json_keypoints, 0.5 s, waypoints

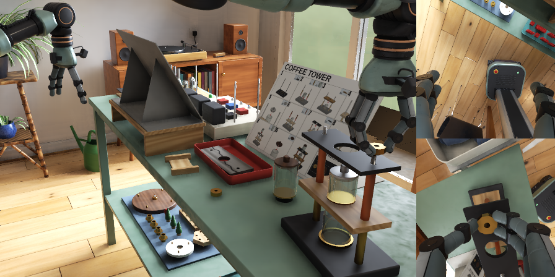R 388 -686 262, 0 0 -100, -72 69 0, 19, tips 0 -18 145, 12 18 146, -12 18 146. L 390 238 193, 0 0 -100, 0 -100 0, 126, tips 0 75 145, 12 -74 147, -12 -74 147. Base. Camera -304 -889 525, 72 60 -36, 64 -77 0
{"right": {"points": [387.6, -686.6, 381.8, 401.7, -699.7, 261.7, 373.5, -672.6, 261.9], "thumb": [0.0, -18.3, 144.9], "index": [11.5, 17.7, 146.0], "middle": [-11.5, 18.2, 146.3]}, "left": {"points": [389.8, 237.9, 313.3, 389.5, 165.1, 193.2, 389.5, 311.2, 193.5], "thumb": [0.0, 75.1, 145.4], "index": [11.5, -74.1, 146.5], "middle": [-11.5, -74.1, 146.5]}, "base": [0.0, 0.0, 0.000]}

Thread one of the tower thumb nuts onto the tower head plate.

{"right": {"points": [383.9, -683.7, 381.1, 393.1, -692.0, 261.1, 375.5, -675.0, 261.1], "thumb": [0.0, 1.3, 136.4], "index": [11.5, 2.2, 140.1], "middle": [-11.5, 0.7, 139.4]}, "left": {"points": [389.6, 238.7, 313.2, 389.5, 166.0, 193.0, 389.5, 312.1, 193.4]}, "base": [0.0, 0.6, 0.000]}
